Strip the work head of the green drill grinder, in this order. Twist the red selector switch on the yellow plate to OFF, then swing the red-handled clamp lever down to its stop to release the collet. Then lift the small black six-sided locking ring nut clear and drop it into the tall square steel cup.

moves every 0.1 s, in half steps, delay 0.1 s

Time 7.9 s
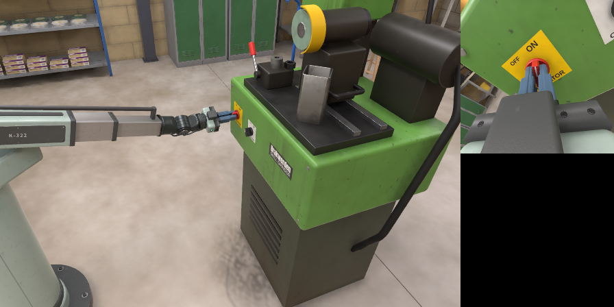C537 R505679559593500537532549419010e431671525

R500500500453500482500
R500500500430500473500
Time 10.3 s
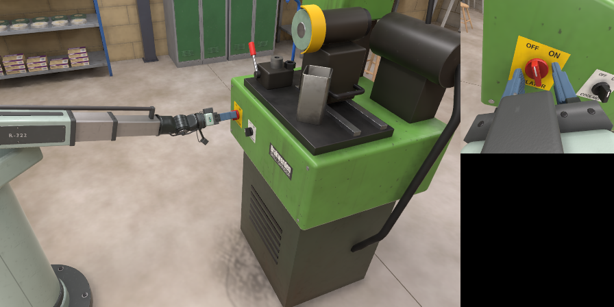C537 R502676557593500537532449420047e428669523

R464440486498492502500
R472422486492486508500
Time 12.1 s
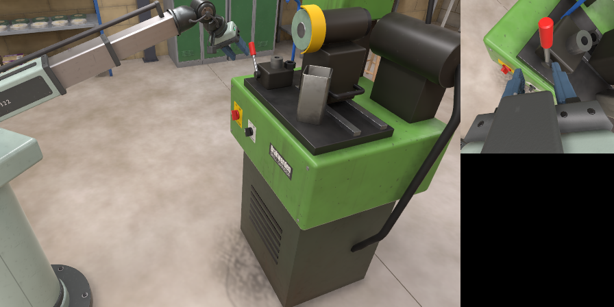C537 R514608552553579531584457468047e462570523

R545504555495498507500
R532522542498498502500
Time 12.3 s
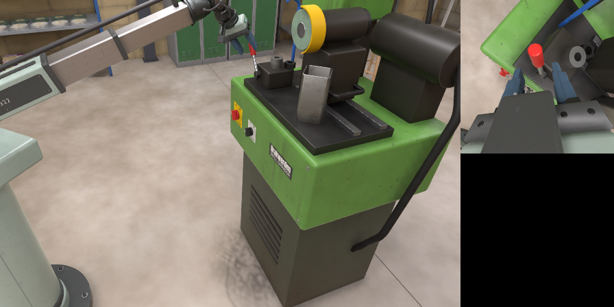C537 R519608558550581530586459469047e469568530

R522524526498498502500
R511514512
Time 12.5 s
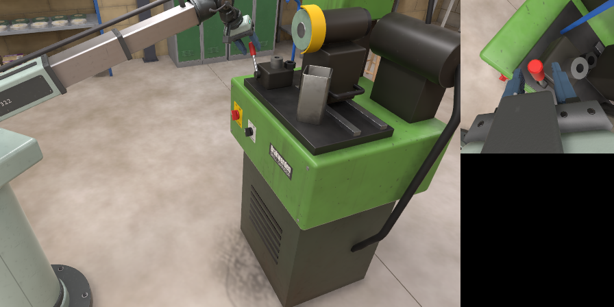C537 R521611561549582530586459470047e472570532

hold
R500500502
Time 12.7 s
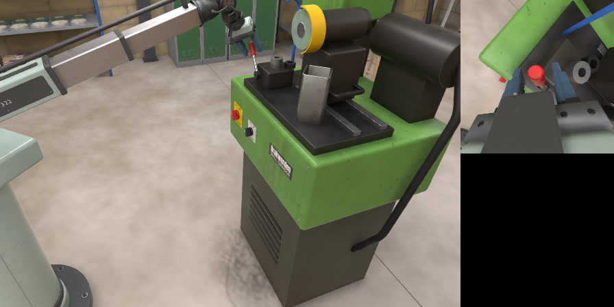C537 R522612561549582530586459470047e472571533

hold
R500500500500500500460
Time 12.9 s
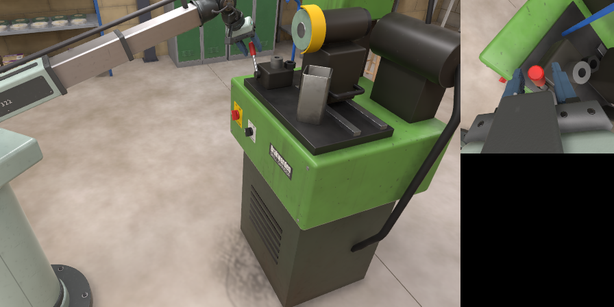C537 R522612561549582530586459470047e472571533

R500500498500500500460
R500500500500500500460
hold
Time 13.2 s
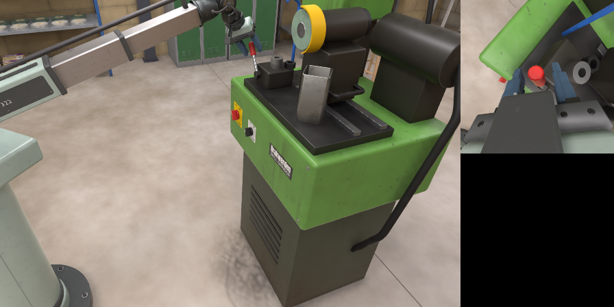C537 R522612561549582530586459470046e472571533

R500500500500500500460
R500500500500500500467
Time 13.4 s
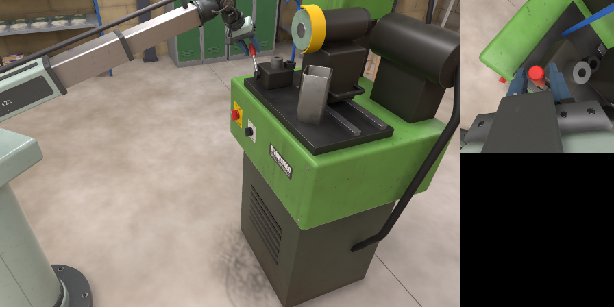C537 R522612561549582530586459470029e472571533

hold
hold
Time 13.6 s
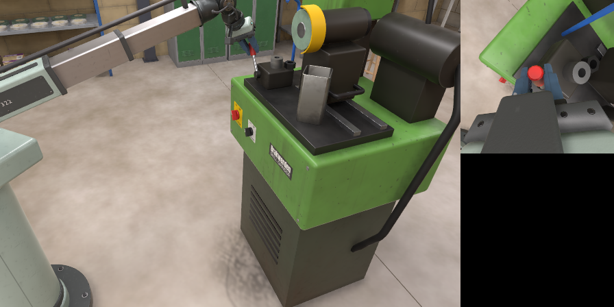C537 R522612561549582530586459470023e472571533

R498502502498500498500
R497506505491500496500
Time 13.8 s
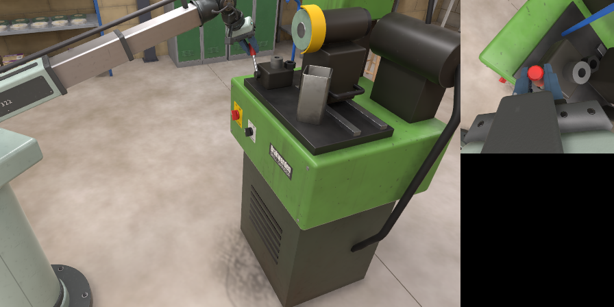C537 R522612561549582530586459470023e472571533

R496512511482500492500
R493518516471500490500
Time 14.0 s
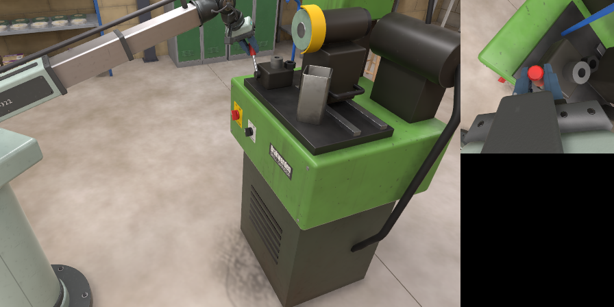C537 R522612562551582526585456471023e471571536

R492524520464498487500
R492528520462498486500
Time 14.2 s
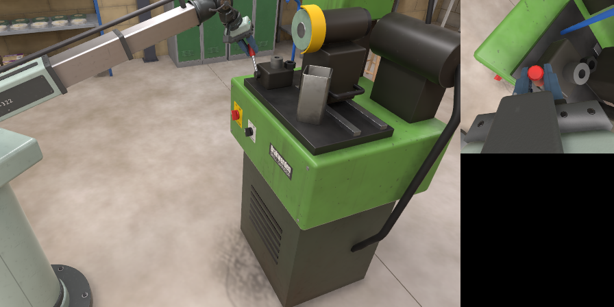C537 R521614563554582517583450477023e468573543

R494530518462500486500
R495528513462500486500
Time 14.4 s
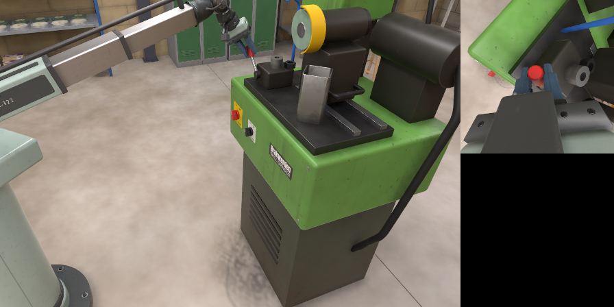C537 R520617566559581506580443485023e465577551

R496530511462500486500
R496532511462500486500
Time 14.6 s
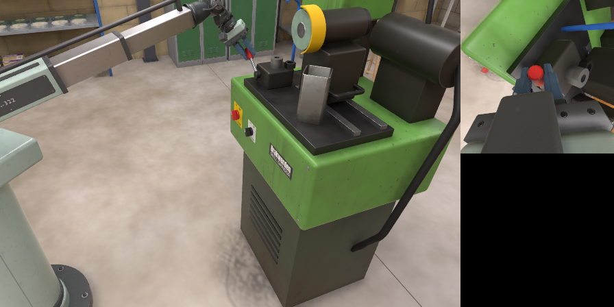C537 R519619567563578495577437493023e463581558

R498532509464500486500
R497530507464500487500
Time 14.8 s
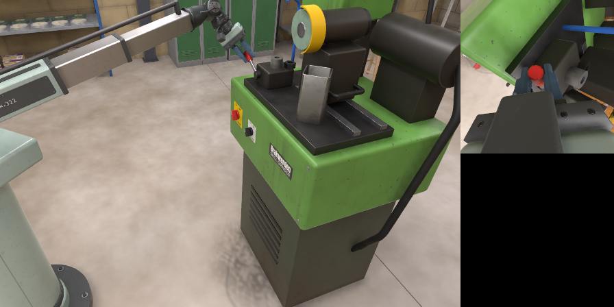C537 R519622568567572484574432502023e460587564

R499528504466500487500
R500524502471500490500
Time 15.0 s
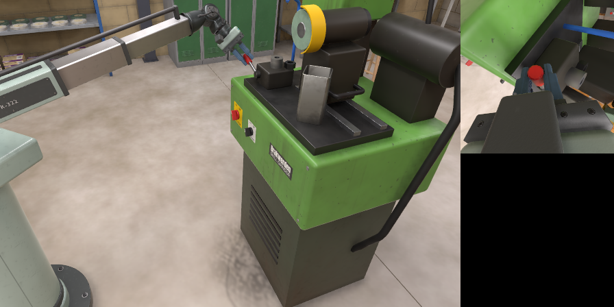C537 R519625569570567475570430511023e458592569

R500518502480500492500
R500508500
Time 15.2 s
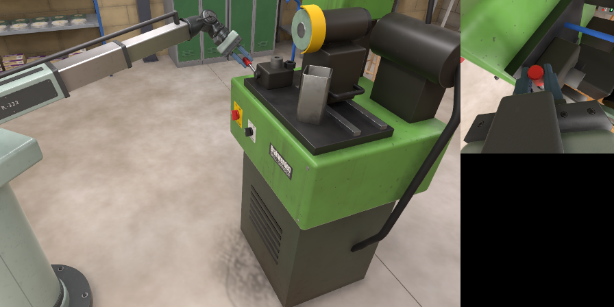C537 R519628569573561469567428518023e457597571

hold
hold
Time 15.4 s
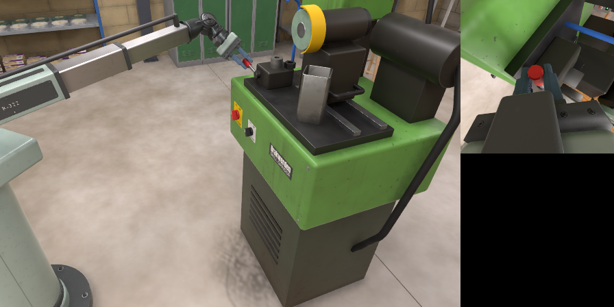C537 R519628569574559468567428519023e457597572

R500504500498500500529
hold
R500504502500500502500
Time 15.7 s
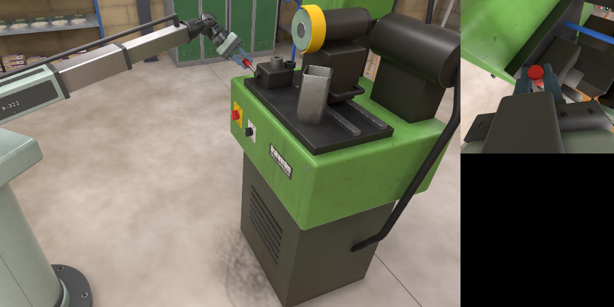C537 R519628569574559467566428520023e457597572

hold
R500500500
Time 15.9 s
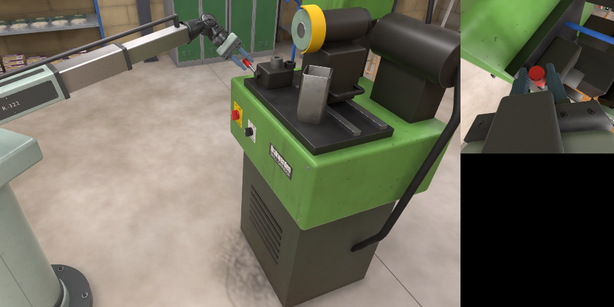C537 R519628569573560467567428519039e457597572

hold
hold
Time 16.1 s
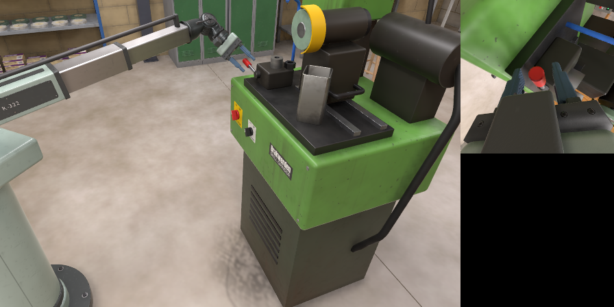C537 R519629569573560467567428519052e457597572

hold
R496494499
R481480496503500497500
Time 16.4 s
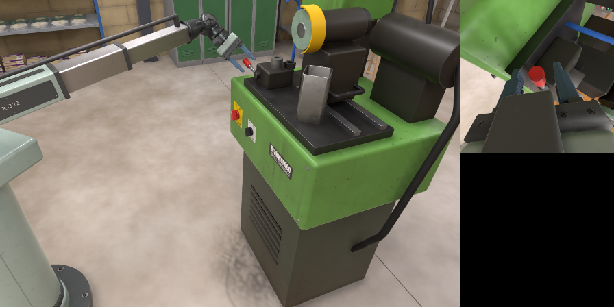C537 R519628569573560468567428519052e457597572

R467464491509502494500
R463452480521508493500
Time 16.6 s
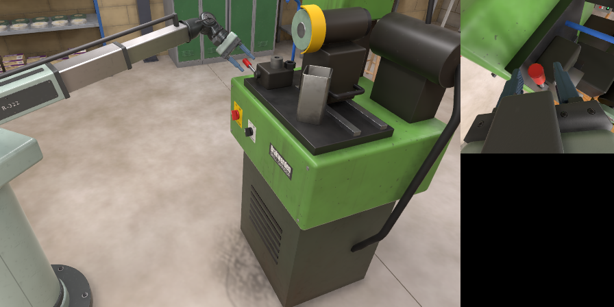C537 R516626568574559468566427518052e453594570

R468450468533518493500
R477452462545528490500
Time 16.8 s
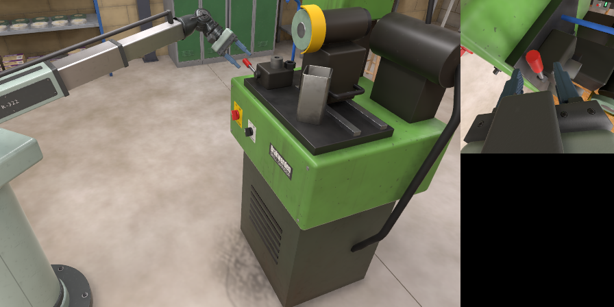C537 R513621566574560471565424509052e450589566

R490456463551532491500
R504458462555536490500
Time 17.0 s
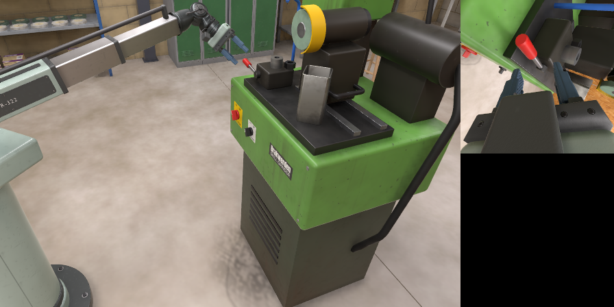C537 R510616562574562473562422488052e449584561

R518460461556540492500
R529466465556542494500
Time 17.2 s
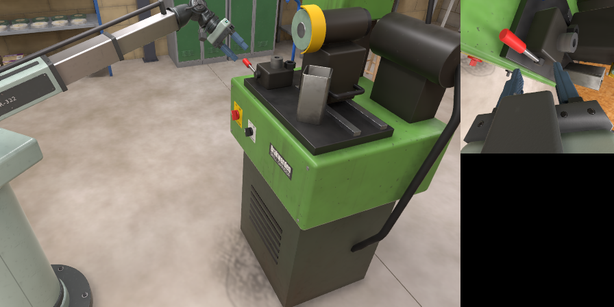C537 R511611558572565477556425465052e451578555

R542472470554542494500
R552478474554544496500
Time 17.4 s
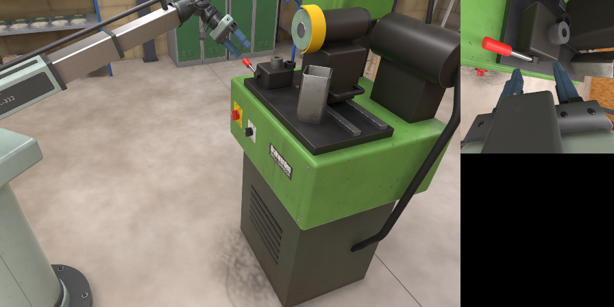C537 R515608554570568479547433443052e456574551

R557484479555544498500
R560490485553544498500
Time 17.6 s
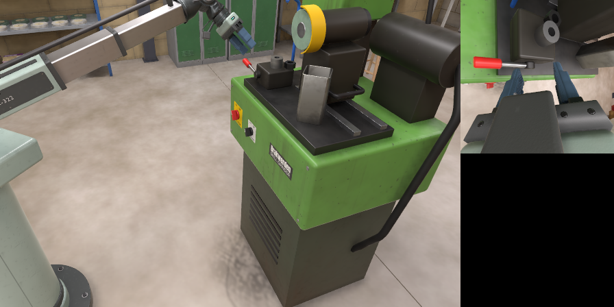C537 R520606552568571482536446424052e463571548

R563492488553546498500
R565496489551548501500
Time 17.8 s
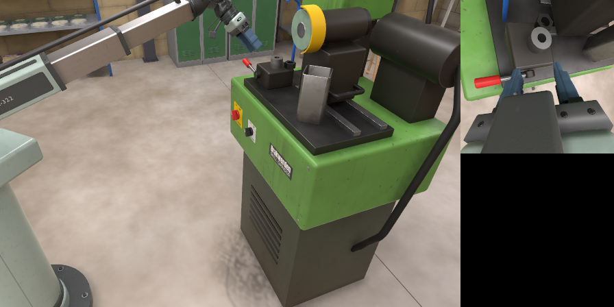C537 R527605550566574485522462410052e470569546

R564498492548546502500
R568502493544542503500
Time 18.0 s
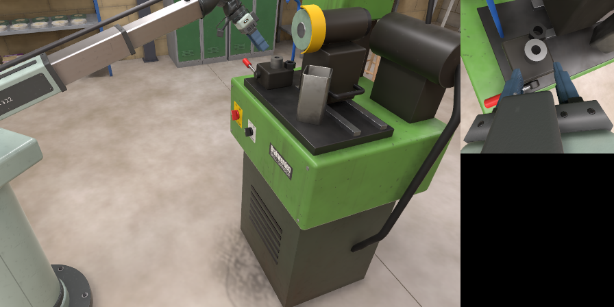C537 R533605549563577487506479402052e478567544

R567504495533534503500
R560508495519520504500
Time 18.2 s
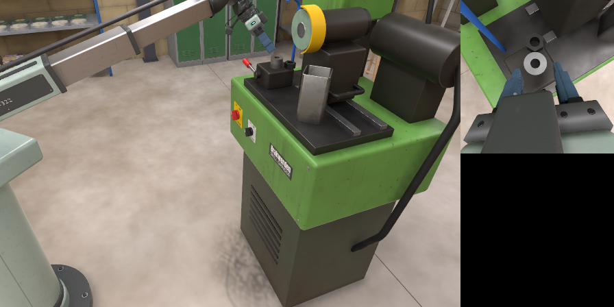C537 R541605549560579490491494401052e486566543

R547508498509510502500
R526506498
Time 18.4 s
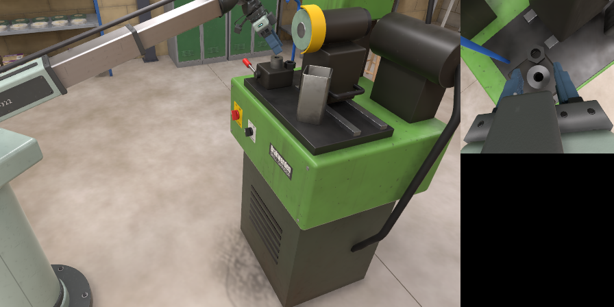C537 R547606548559580491485500401052e492566542

hold
hold
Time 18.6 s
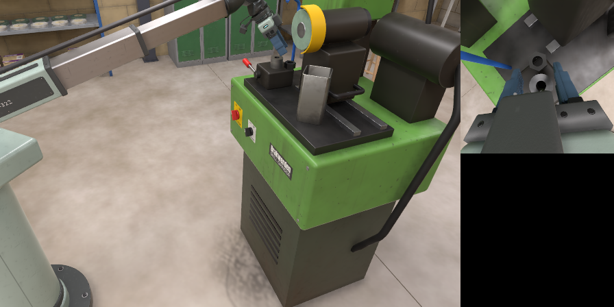C537 R549606548559580491484500401052e493566542

R510516498
R520532496
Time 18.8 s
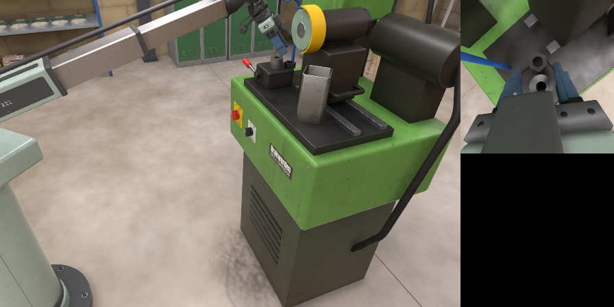C537 R549606548559580491484500401052e494567542

R526540496
R524536497
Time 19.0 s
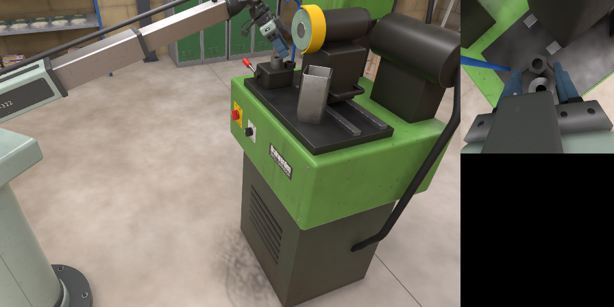C537 R551611548559580491484500401052e496571542

R522532497
R518528498
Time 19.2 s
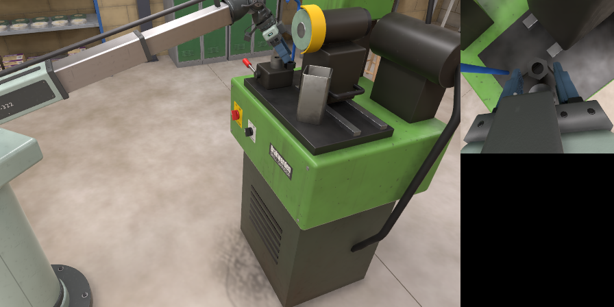C537 R554614547559580491485500401052e499574542

R514520499
R510514498
